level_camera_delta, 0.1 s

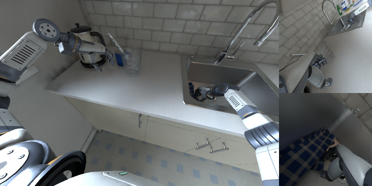R 430 546 404, 5 100 -4, -5 4 100, 40, tips 15 19 124, 21 75 125, 4 74 125, -12 75 122, -27 77 109. L -167 273 400, 14 98 10, -80 18 -58, 50, tips 15 -15 125, 21 -79 125, 4 -79 125, -13 -80 121, -28 -82 109. Head 14 50. Camera 1309, 0 77 64, 100 0 0

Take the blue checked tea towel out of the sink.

R497501500508494502501t500500500i500499500r500500500l500500500 L500500500500500500499t500500500m501500500r500500500l500500500
